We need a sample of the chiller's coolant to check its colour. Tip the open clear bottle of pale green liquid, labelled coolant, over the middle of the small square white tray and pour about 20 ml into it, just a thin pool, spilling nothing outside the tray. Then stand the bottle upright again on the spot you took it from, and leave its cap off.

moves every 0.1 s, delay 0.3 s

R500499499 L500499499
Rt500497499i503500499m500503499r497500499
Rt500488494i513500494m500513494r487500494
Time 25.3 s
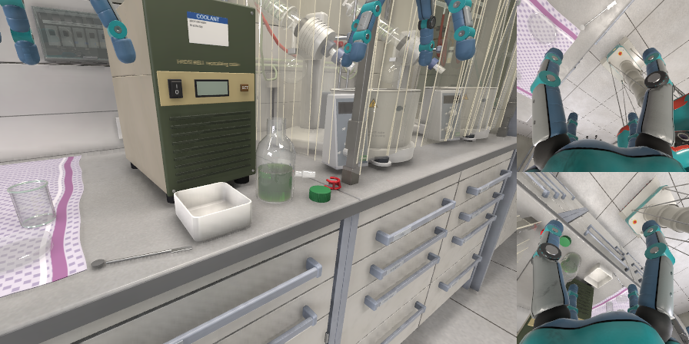C520 R544494336500600500417500444126t500427623i572500623m500572623r428500623e610466321 L459495298500600500583500556126t500573623i573500623m500427623r427500623e412450243

R501498499t500477485i524500485m500524485r476500485
Rt500473479i528500478m500528478r472500478 L501498499
Rt500479481i522500480m500522480r478500480
Rt500488489
hold
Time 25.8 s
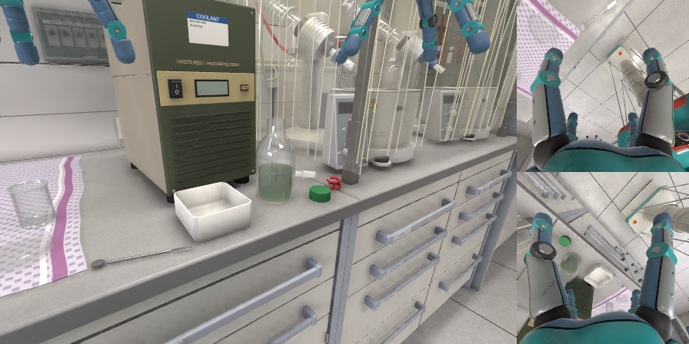C520 R544494335500600500417500444126t500407611i593500612m500593612r407500612e610466321 L459495298500600500583500556126t500573623i573500623m500427623r427500623e412451243

hold
Ri500500499m500500499r500500499
R499500499499501501500t500508507i491500509m500491509r509500509
R498501499497503502500t500511509i488500510m500488510r512500510e502497498
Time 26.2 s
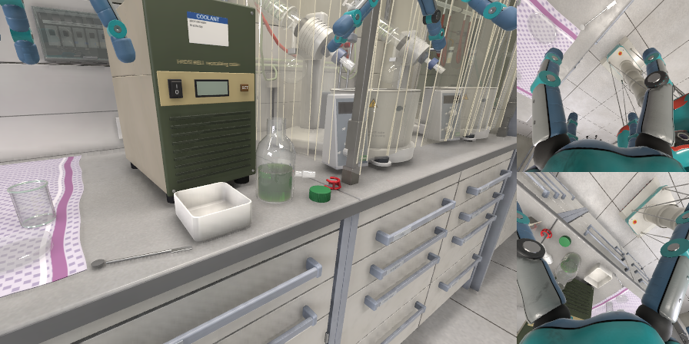C520 R544494336500600500417500444126t500396600i604500600m500604600r396500600e610466321 L459495298500600500583500556126t500573623i573500623m500427623r427500623e412450243

R496503499495506505500t500509507i492500507m500492507r508500507
R495505498493509507500i498500501m500498501r502500501e506497495
R494507497490511508500
R492508498489512509500t500496495i510500491m500510491r490500491
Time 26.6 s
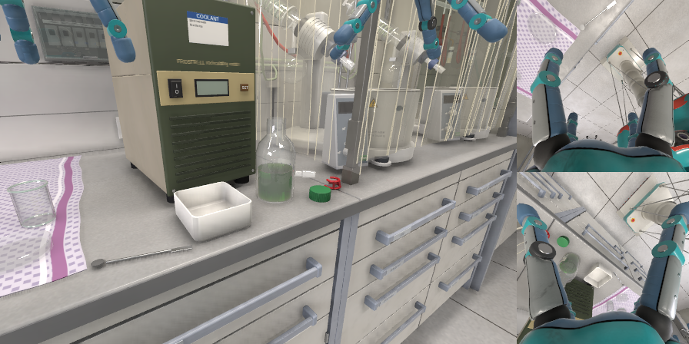C520 R543494335496600496414495449126t500411615i592500612m500592612r408500612e611466320 L459495298500600500583500556126t500573623i573500623m500427623r427500623e412450243

R491509499489513509500t500497497i513500487m500513487r487500487
R491509500489513509500t500499499i505500496m500505496r495500496
R492508500489513509500t500499498i505500495m500505495r495500495
R493507500489512509500t500501500i495500504m500495504r505500504
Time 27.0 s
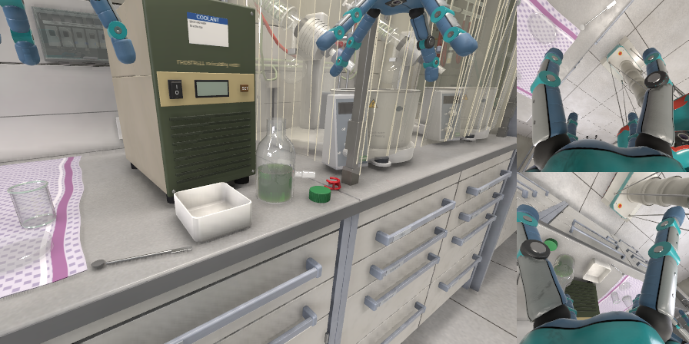C520 R539499335482597482409477467126t500407610i596500609m500596609r404500609e614467318 L459495298500600500583500556126t500573623i573500623m500427623r427500623e412451243

R492507501488512509500i494500504m500494504r506500504
R491508501488513509500t500504503i492500505m500492505r508500505
R491507501489513509500t500504503i499500500m500499500r501500500
R492506501489512509500i497500501m500497501r503500501
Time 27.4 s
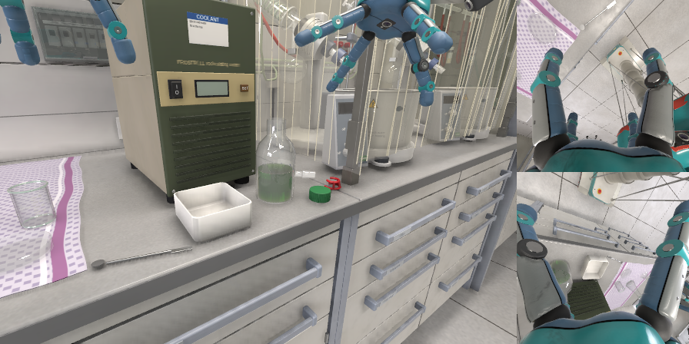C520 R535502335465589470409461490126t500407609i595500610m500595610r405500610e616469316 L459495298500600500583500556126t500573623i573500623m500427623r427500623e412451243

R493507502489512509500t500506504i492500505m500492505r508500505
R492508503488512509500t500515508i477500512m500477512r523500512
R492507504488513509500t500503502i496500502m500496502r504500502
R493507504489513509500t500496498i505500497m500505497r495500497
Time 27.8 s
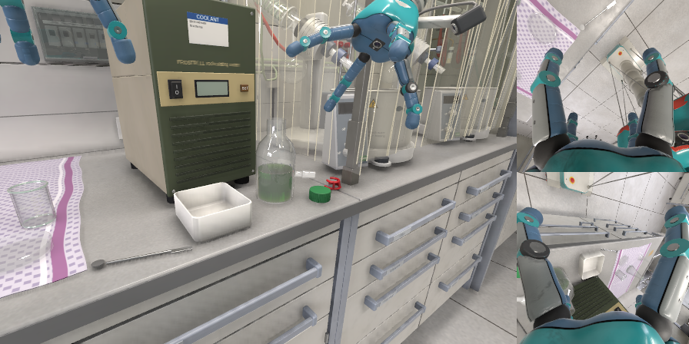C520 R530506336447577464415449516126t500411612i589500612m500589612r411500612e619471314 L459495298500600500583500556126t500573623i573500623m500427623r427500623e412451243

R494507503489512509500
R493507503488512509500t500495497
R493506504488512509500
R494506504488512509500
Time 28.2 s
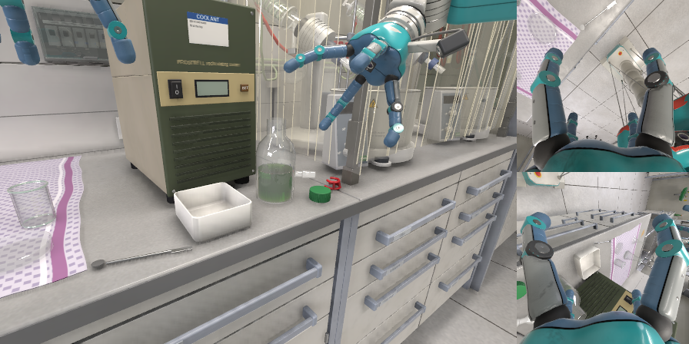C520 R527509338431562463428444541126t500413614i586500615m500586615r414500615e621475313 L459495298500600500583500556126t500573623i573500623m500427623r427500623e412451243

R495506503489512508500
R495506503489513508500
R495506503488513509500
R495506504488512509500
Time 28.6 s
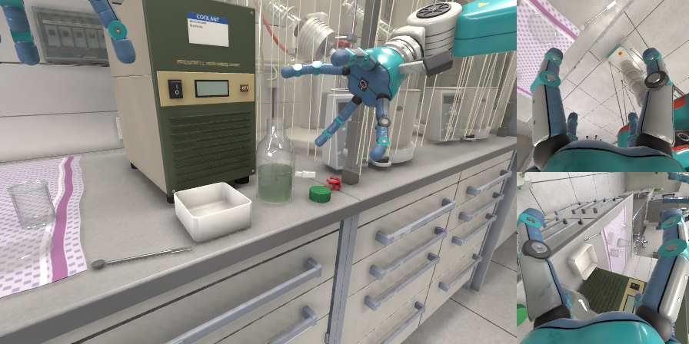C520 R523512340417546467445445563126t500411613i589500613m500589613r411500613e623479311 L459495298500600500583500556126t500573623i573500623m500427623r427500623e412451243

R496506504488512509500
R497506505489513509500
R497506505488513509500
R497506506488512509500
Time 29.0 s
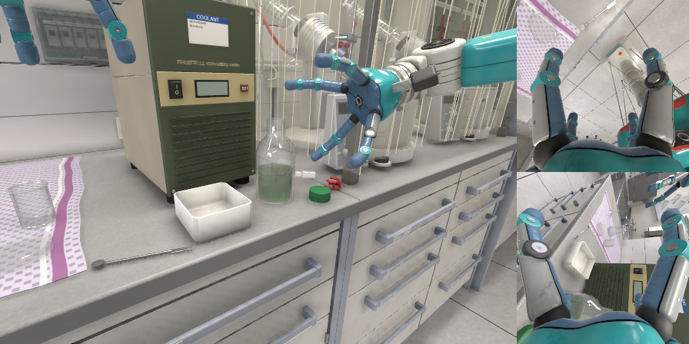C520 R521515342407529477465453581126t500411613i589500613m500589613r411500613e625484309 L459495298500600500583500556126t500573623i573500623m500427623r427500623e412451243

R498506505489512509500
R499506504488513508500
R499505504488513508500
R499505505488512509500
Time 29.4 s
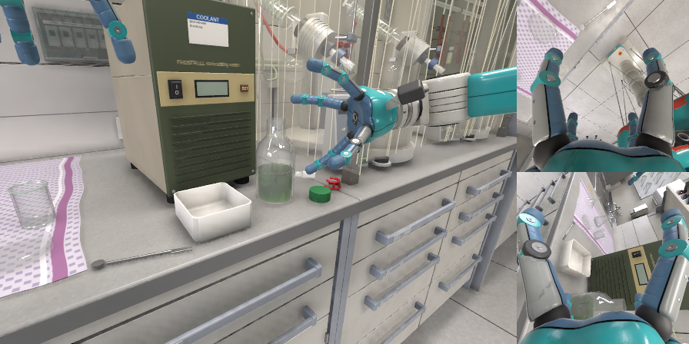C520 R520518345401513492488466593126t500411613i589500613m500589613r411500613e627493305 L459495298500600500583500556126t500573623i573500623m500427623r427500623e412451243

R500505505488512509500
R500505504489512508500
R500505504488512508500
R500506505488513508500
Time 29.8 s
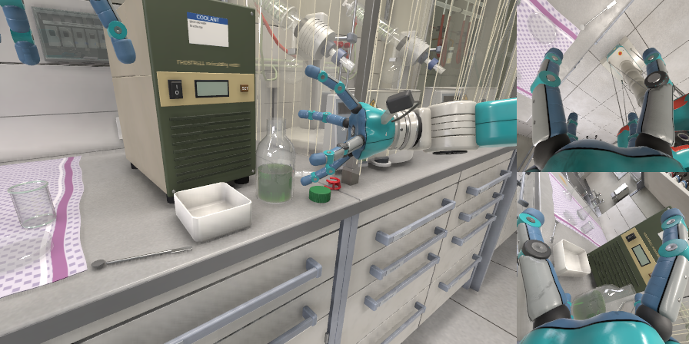C520 R519520348400501510509484598126t500411613i589500613m500589613r411500613e629503300 L459495298500600500583500556126t500573623i573500623m500427623r427500623e412451243

R501505505488512508500
R502505505488512508500
R502505505488512508500
R503504505488512508500
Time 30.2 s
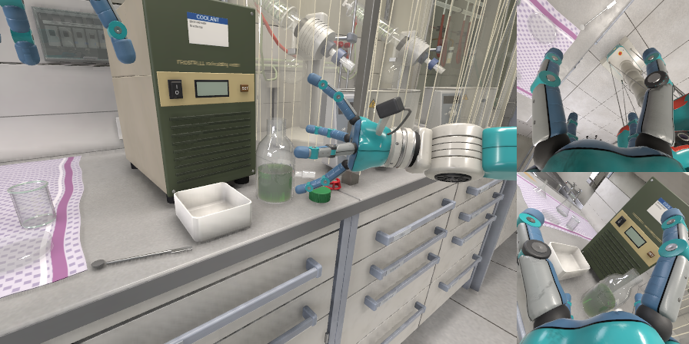C520 R519523351404493529528505596126t500411613i589500613m500589613r411500613e628515293 L459495298500600500583500556126t500573623i573500623m500427623r427500623e412451243

R504505504488512508500
R504505504488512508500
R504504504489511507500
R503502503491510506500
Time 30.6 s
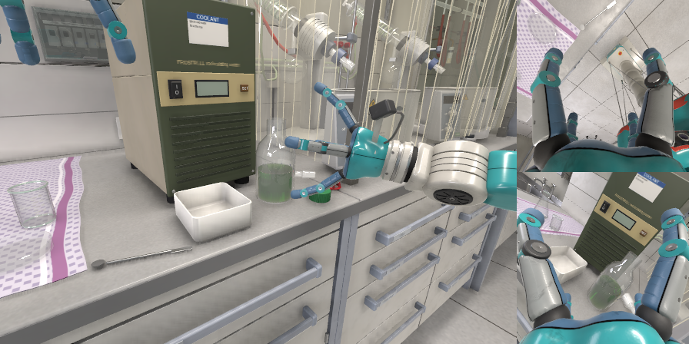C520 R521526354412489547543527586126t500411613i589500613m500589613r411500613e625527284 L459495298500600500583500556126t500573623i573500623m500427623r427500623e412451243

R502502502493507505500
R501500500496504503500
R501500500
R501499500500501500500
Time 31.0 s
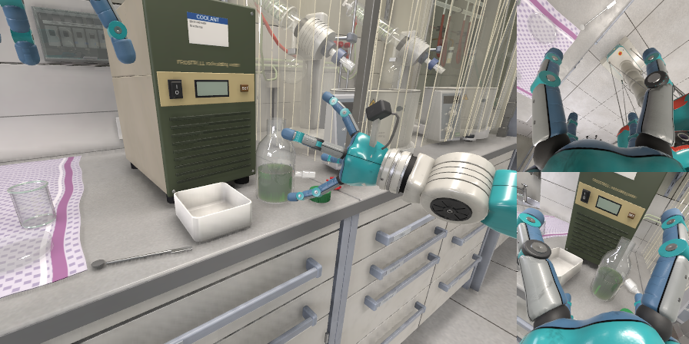C520 R522528356421490561552543574126t500411613i589500613m500589613r411500613e619537276 L459495298500600500583500556126t500573623i573500623m500427623r427500623e412451243

hold
hold
hold
hold
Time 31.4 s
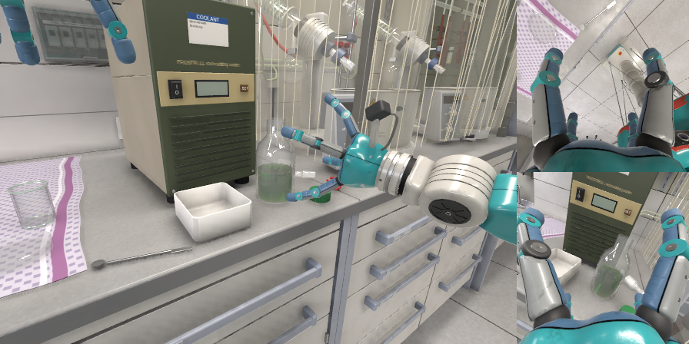C520 R522528356423490562553544573126t500411613i589500613m500589613r411500613e618539275 L459495298500600500583500556126t500573623i573500623m500427623r427500623e412451243

R500498499
hold
R500498499
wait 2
R501498500499501501500
R501499501498502501500
R500500502497503502500
R499501504495505503500
R499502506494506504500
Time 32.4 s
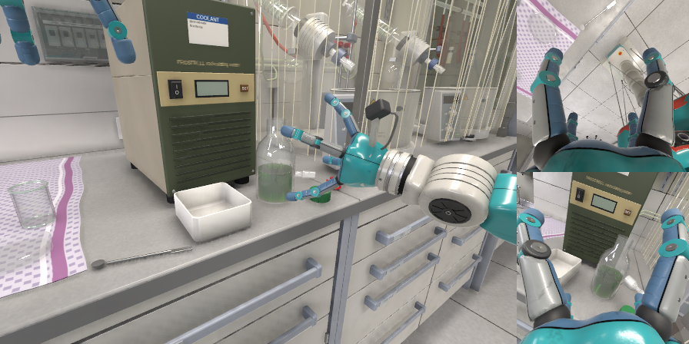C520 R523528356423490563553545572126t500411613i589500613m500589613r411500613e617540274 L459495298500600500583500556126t500573623i573500623m500427623r427500623e412451243

R499502507493507504500
R499503509492508504500
R499502510492508505500
R497502510492507505500
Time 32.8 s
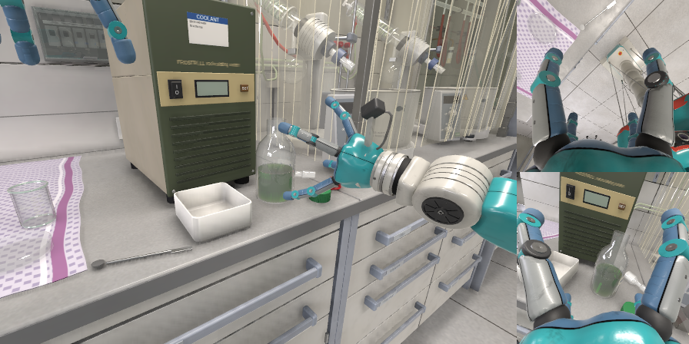C520 R522529359429492570556553563126t500411613i589500613m500589613r411500613e611545271 L459495298500600500583500556126t500573623i573500623m500427623r427500623e412451243

R496502511493507504500
R495501511494507504500
R495501511494506503500
R494501511496504502500
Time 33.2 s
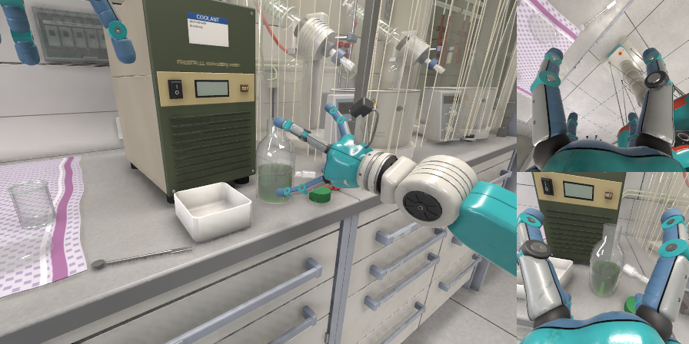C520 R521531363438496578558564550126t500411613i589500613m500589613r411500613e599552269 L459495298500600500583500556126t500573623i573500623m500427623r427500623e412451243

R494500511498503502500
R494499510499501501500
R494499510
R494499510
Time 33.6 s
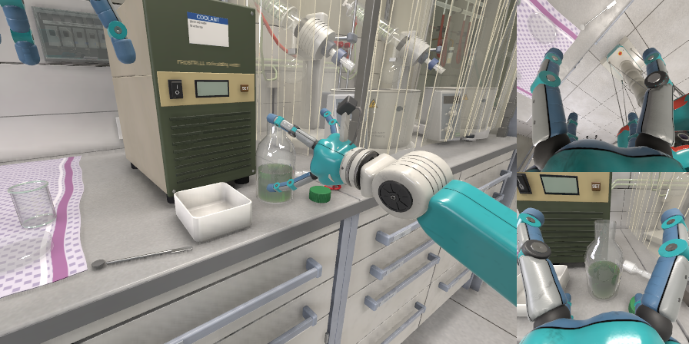C520 R519532369444500583559570540126t500411613i589500613m500589613r411500613e590555270 L459495298500600500583500556126t500573623i573500623m500427623r427500623e412451243

R494498510
R493499510
R493499510
R494499509
